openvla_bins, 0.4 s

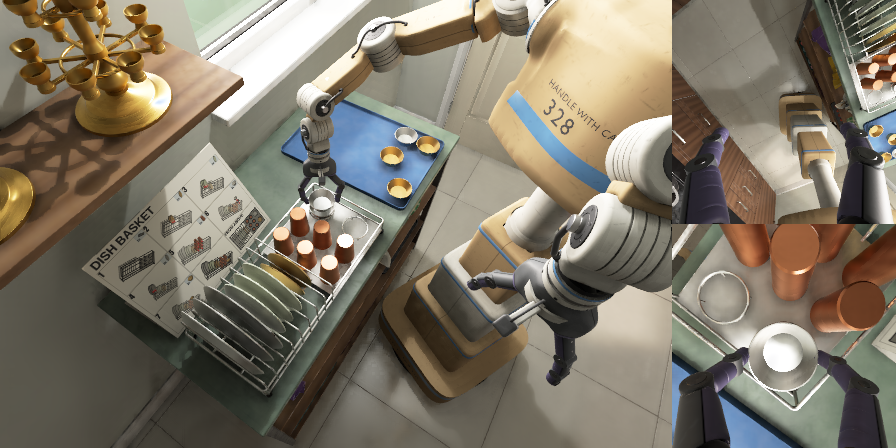R -43 -74 1134, 2 72 70, -100 7 -4, 72, tips 0 -47 146, 0 42 146. L 238 139 516, 0 53 85, -52 -73 45, 126, tips 0 75 146, 0 -74 147. Base. Camera 1848, 1 -53 -85

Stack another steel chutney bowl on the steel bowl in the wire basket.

128 135 138 128 128 128 115 128 125 128 128 132 129 128 128 128 128 128 128 255 128 128 128 128 128 128 128 128 128
